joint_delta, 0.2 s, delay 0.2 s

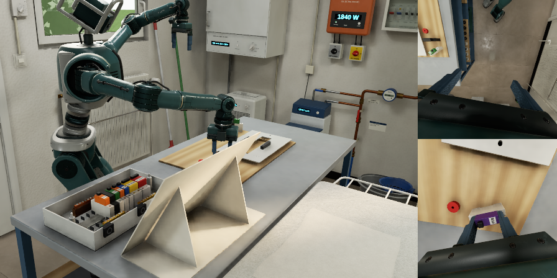R joints 87 51 -97 76 -89 80 -47, 537 -353 64, 0 0 -100, 95 -32 0, 44. L joints 139 51 -113 81 -63 110 -117, 446 343 392, 0 0 -100, -57 82 0, 110. Torso joints 420. Base. Camera 249 -1694 624, 16 93 -34, 99 -16 4

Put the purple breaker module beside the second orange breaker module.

R534506513510510544503488 B500500500
